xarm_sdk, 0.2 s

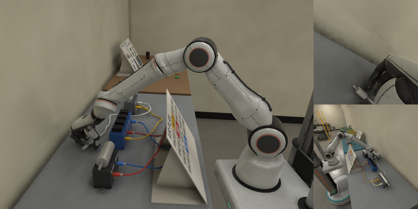R 741 -261 861, -6 -13 -99, 90 -43 0, 14, tips 24 41 154, 25 92 156, 9 61 105, -14 57 94, -30 55 85. Base. Camera 479 699 1509, -5 -91 -41, -100 4 3
arm.set_servo_cartesian([741.0, -261.4, 861.1, 179.9, 8.2, 64.3])
arm.set_gripper_position(86)
arm.move_thumb(24.0, 41.3, 154.5)
arm.move_index(24.7, 91.6, 156.2)
arm.move_middle(8.5, 61.4, 104.9)
arm.move_ring(-14.0, 57.3, 94.0)
arm.move_little(-30.2, 55.4, 84.7)
base.move(0.0, 0.0, 0.0)

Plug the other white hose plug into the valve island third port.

arm.set_servo_cartesian([740.9, -261.2, 858.1, 179.9, 8.1, 64.3])
arm.move_thumb(24.2, 40.8, 154.6)
arm.move_index(24.7, 91.2, 156.2)
arm.move_middle(8.4, 61.8, 104.7)
arm.move_ring(-14.1, 57.3, 94.2)
arm.move_little(-29.8, 55.5, 84.7)
base.move(0.1, 0.0, 0.0)
